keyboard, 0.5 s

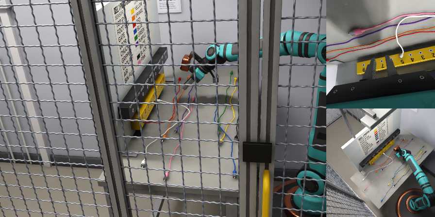R 35 802 1745, -69 71 13, -21 -2 -98, 27. Camera 901, -4 47 88, 100 9 0

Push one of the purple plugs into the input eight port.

> a6 f1 s67 i1 q20 j1
